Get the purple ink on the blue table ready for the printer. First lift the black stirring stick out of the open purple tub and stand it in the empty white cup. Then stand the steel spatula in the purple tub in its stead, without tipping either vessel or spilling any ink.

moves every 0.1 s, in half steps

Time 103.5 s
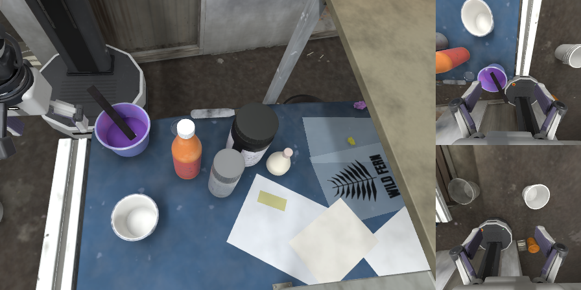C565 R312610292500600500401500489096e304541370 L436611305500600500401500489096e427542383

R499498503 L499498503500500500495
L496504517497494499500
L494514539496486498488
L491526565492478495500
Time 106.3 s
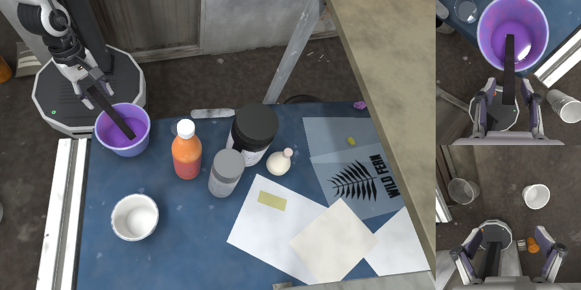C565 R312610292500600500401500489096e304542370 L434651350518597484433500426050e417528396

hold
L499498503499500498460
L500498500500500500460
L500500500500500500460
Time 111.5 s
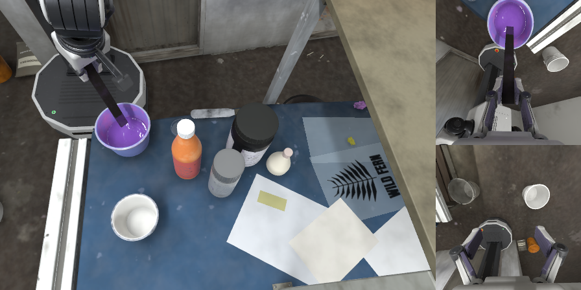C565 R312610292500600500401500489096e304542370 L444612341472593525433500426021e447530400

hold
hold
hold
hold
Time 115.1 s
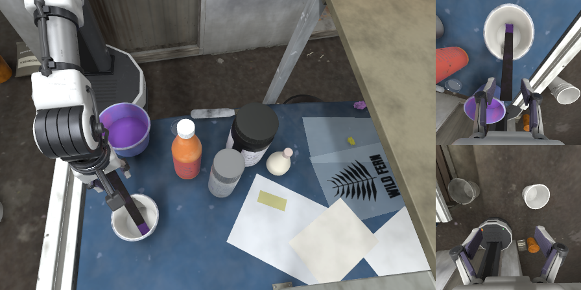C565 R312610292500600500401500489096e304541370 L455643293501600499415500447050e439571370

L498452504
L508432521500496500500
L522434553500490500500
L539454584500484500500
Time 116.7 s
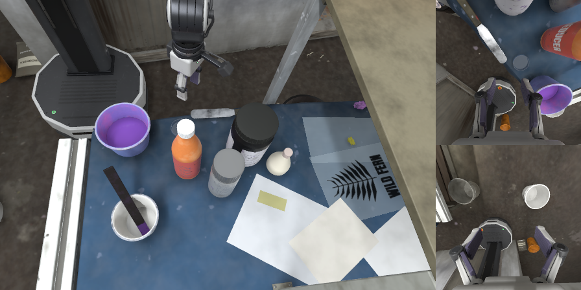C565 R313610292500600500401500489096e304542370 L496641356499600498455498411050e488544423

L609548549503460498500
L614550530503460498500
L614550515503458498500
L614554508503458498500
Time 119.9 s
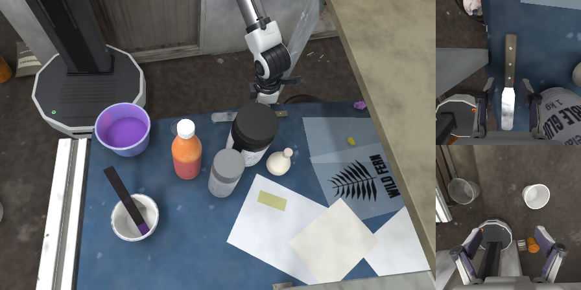C565 R313610292500600500401500489096e304542370 L550671360513599501511500401050e499577412

L501506502
L504514502
L506520501
L504516502
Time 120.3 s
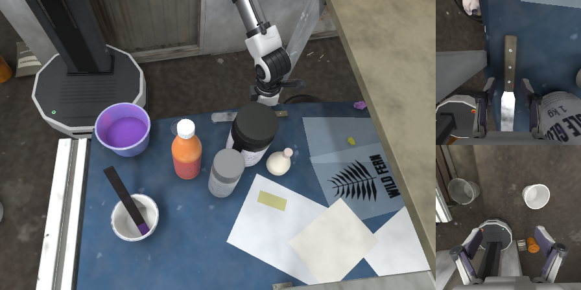C565 R313610292500600500401500489096e304542370 L551674360513599502511500401050e499579411

L501508502
hold
hold
L497496502499500498460
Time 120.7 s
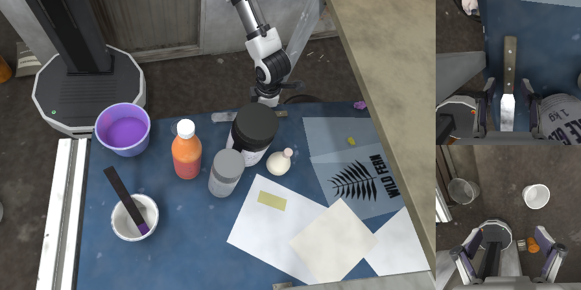C565 R313610292500600500401500489096e304542370 L551675360513599502511500401050e499580410

L497498502499500498460
L497498502500500500460
L498496504500500500472
hold
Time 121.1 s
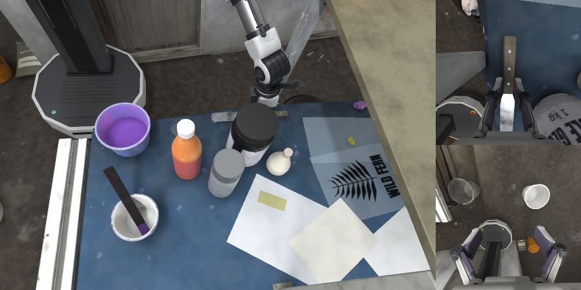C565 R313610292500600500401500489096e304542370 L551675360514599501511500401021e499580410

hold
hold
hold
hold
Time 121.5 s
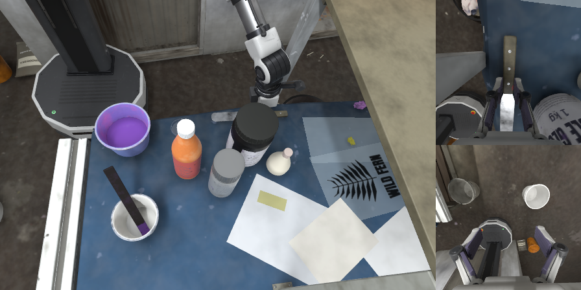C565 R313610292500600500401500489096e304542370 L551675360514599501511500401021e499580410

L497470502501500497500
L494440502501500494500
L482408502501498490500
L467394504502498489500
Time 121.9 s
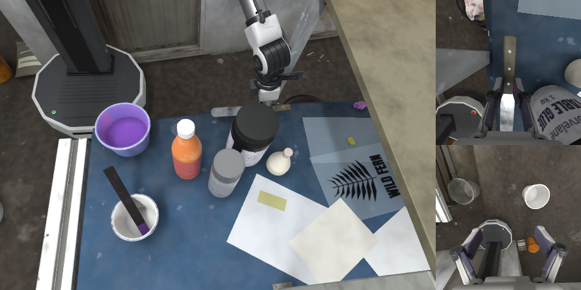C565 R313610292500600500401500489096e304542370 L550664360518598501511499401021e499574414

L448392507504496488500
L429396507504496488500
L411408502505494485500
L399416493507492481500
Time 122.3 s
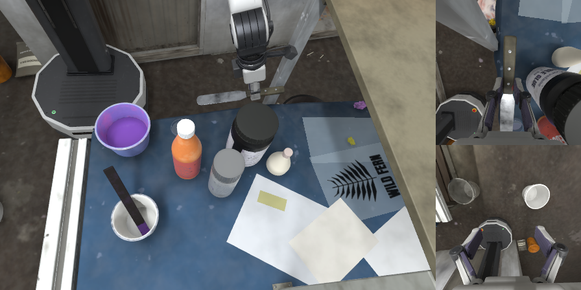C565 R313610292500600500401500489096e304542370 L536645360528596504514500401021e498560424

L392428486508490479500
L388438481508488476500
L388446477509488473500
L387452475508488471500
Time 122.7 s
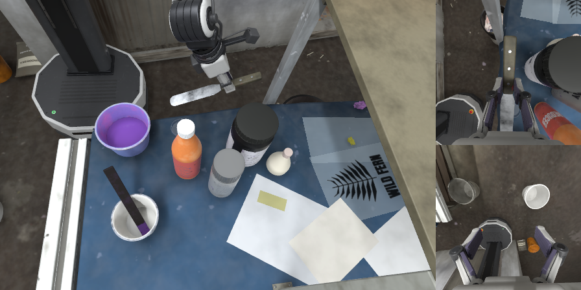C565 R313610292500600500401500489096e304542370 L516634356543589511521502402021e485545418

L387456472508486471500
L385458471508486471500
L384460467508486471500
L384462463510488470500
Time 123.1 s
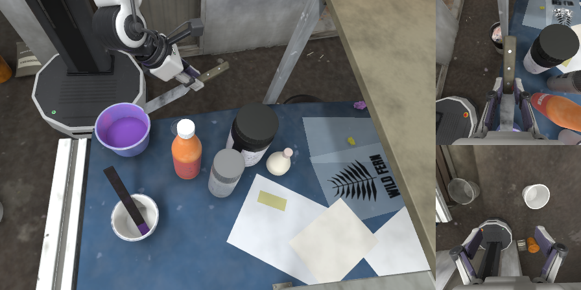C565 R313610292500600500401500489096e304542370 L495626350559578520530501405021e460535403

L388466465508488471500
L392474469507490474500
L417492477504492481500
L443508484504494488500
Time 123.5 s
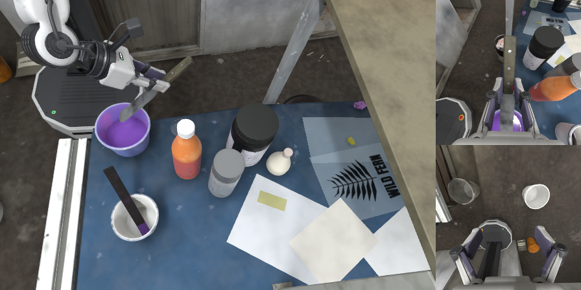C565 R312610292500600500401500489096e304542370 L477622344569567526536500407021e434534391

L471512492
L489508498502500499500
hold
hold
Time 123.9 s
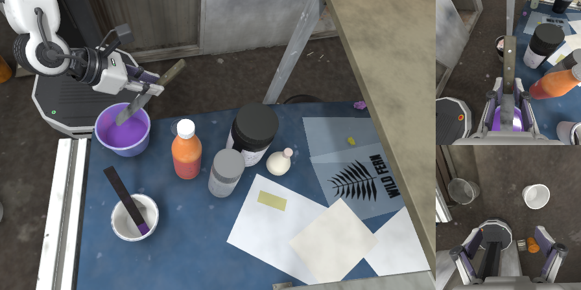C565 R312610292500600500401500489096e304542370 L475624343570566528536500407021e430536388

hold
hold
hold
L501498502
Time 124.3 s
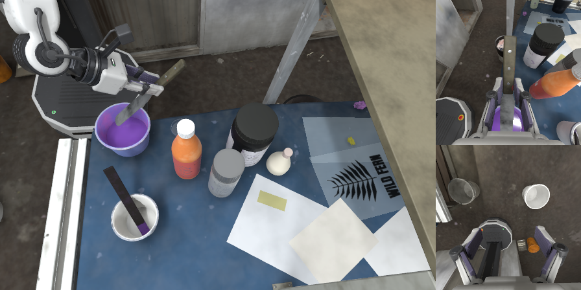C565 R312610292500600500401500489096e304542370 L474624343570566528536500407021e430536388

hold
hold
hold
L492520498
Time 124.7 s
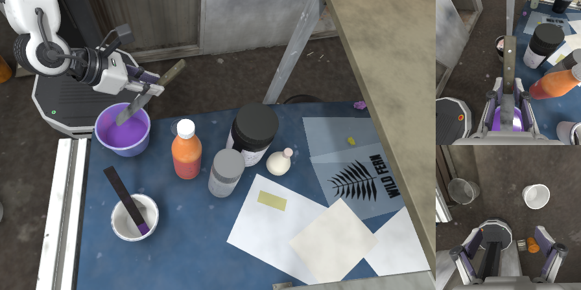C565 R312610292500600500401500489096e304542370 L475624343570566528536500407021e430536388

L483542496
L473564491
L467572490
L465576489
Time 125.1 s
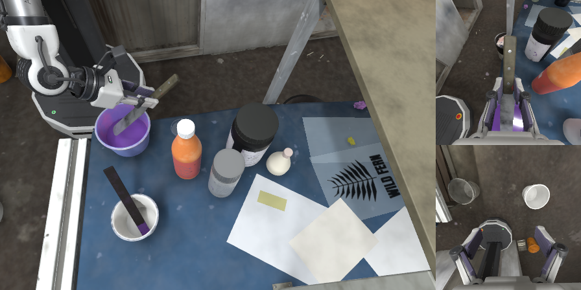C565 R312610292500600500401500489096e304542370 L470635341570565528537501407021e426543382

L467572493
L475560494498500501500
L483546496
L494532499496500505500
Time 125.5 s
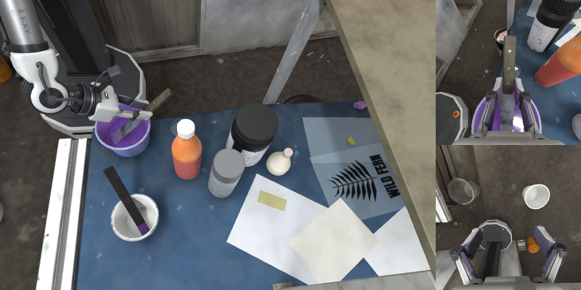C565 R312610292500600500401500489096e304541370 L465648339570566528537500407021e422551376

L499522503495500508500
L502510503
hold
hold
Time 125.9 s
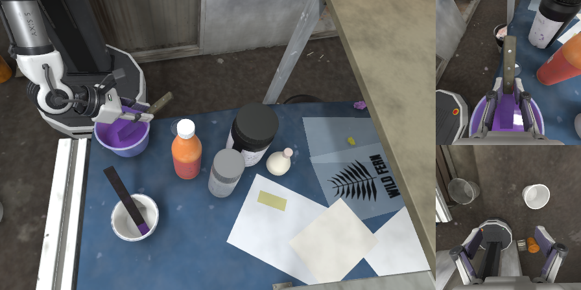C565 R313610292500600500401500489096e304541370 L466650340568568527537500407021e423552376

L498498501
hold
hold
L497498502
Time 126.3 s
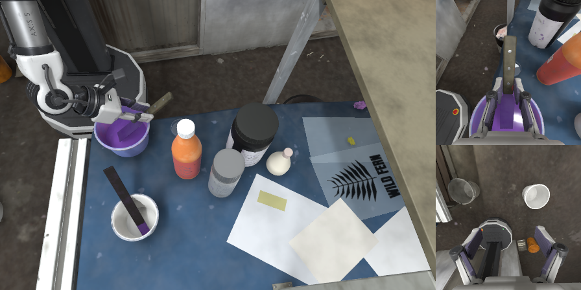C565 R312610292500600500401500489096e304542370 L466650340568568527537500407021e423552376

L496498500
hold
L498498501501500502529
hold
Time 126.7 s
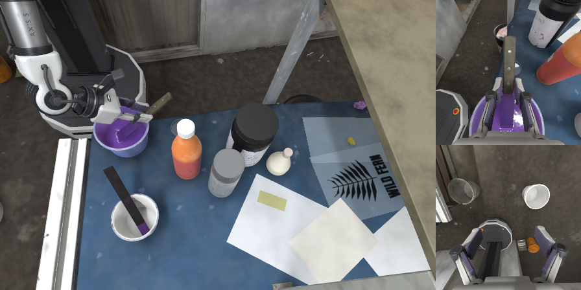C565 R312610292500600500401500489096e304542370 L465650339568568527537500407029e423552376

hold
hold
hold
hold
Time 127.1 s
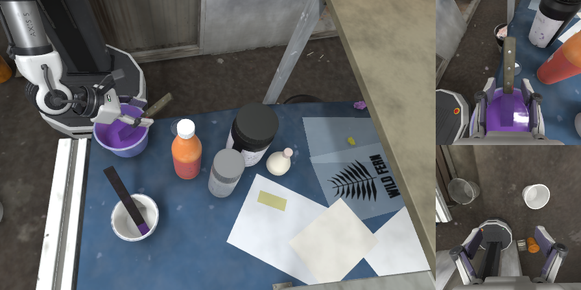C565 R312610292500600500401500489096e304542370 L465650339568568527537501407050e423552376

L493490500
L482474495
L471450492497500499503
L466430491
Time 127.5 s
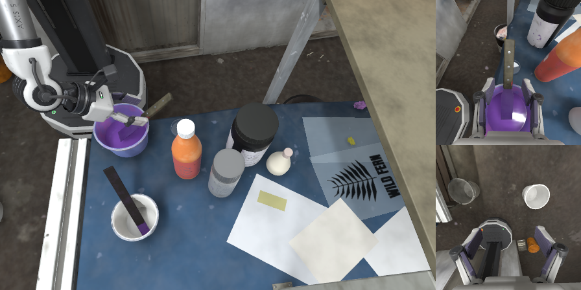C565 R312610292500600500401500489096e304542370 L462644338568569526537500407053e420550377

L467414493500500500512
L473404491
L481402493500500500511
L487406494500500500500
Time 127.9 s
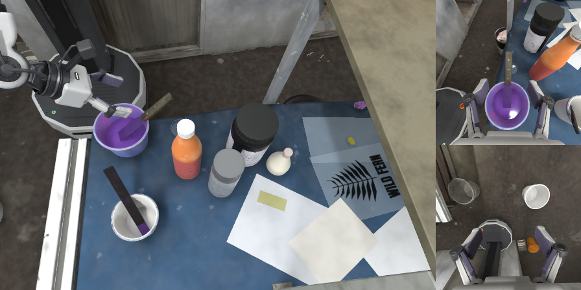C565 R312610292500600500401500489096e304542370 L457627336568569526536499407075e415541384

L492420498500500500505
L494438499
L496462498
L497482499
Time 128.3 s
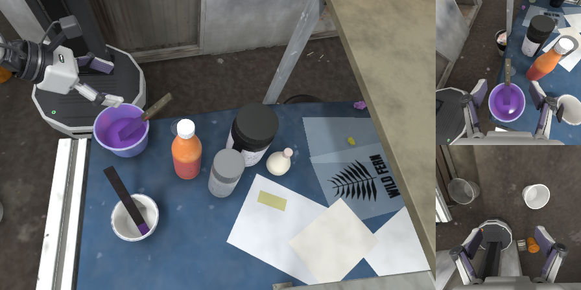C565 R312610292500600500401500489096e304542370 L455616336568569526536499407080e413536388

hold
hold
hold
hold
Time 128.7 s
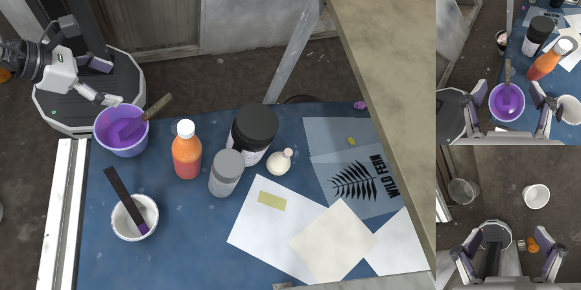C565 R312610292500600500401500489096e304542370 L455616336568569526536500407080e413536388

hold
hold
hold
hold
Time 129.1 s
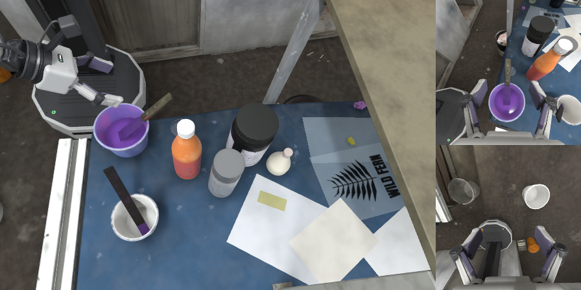C565 R312610292500600500401500489096e304542370 L455616336568569526536500407080e413536388

hold
hold
hold
hold
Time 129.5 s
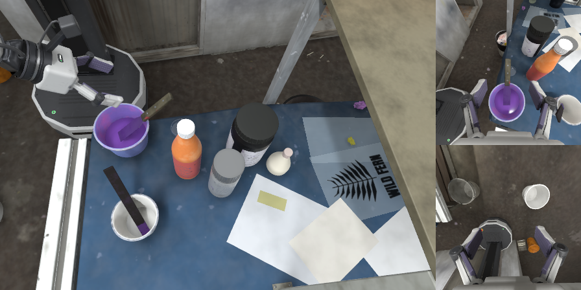C565 R312610292500600500401500489096e304542370 L455616336568569526536500407080e413536388

hold
hold
hold
hold
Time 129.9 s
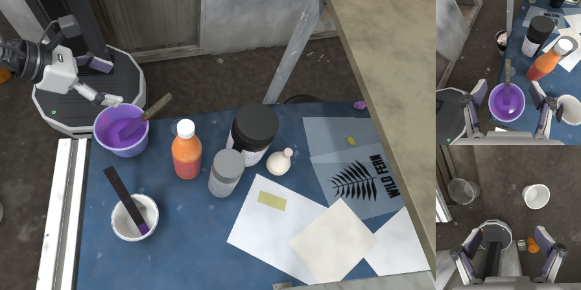C565 R312610292500600500401500489096e304542370 L455616336568569526536500407080e413536388

done
